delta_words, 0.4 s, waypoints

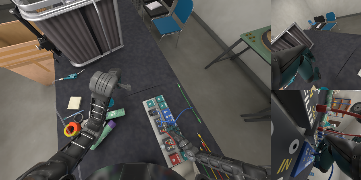R 315 825 6, 17 45 88, -98 0 19, 0, tips 14 37 105, 18 59 107, 7 45 62, -10 43 56. L -91 475 235, 0 100 0, 0 0 -100, 11, tips 18 -28 106, 18 -65 107, 6 -43 75, -10 -41 66. Base. Head 0 69. Camera 895, 0 93 36, 100 0 0

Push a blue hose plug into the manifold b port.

R right 1 down 3 near 4 tipaway 0 open 1t505516490i504483489m500500500r500501499 L near 1 open 1t500501500i500500500m500500500r500500500 B500500500
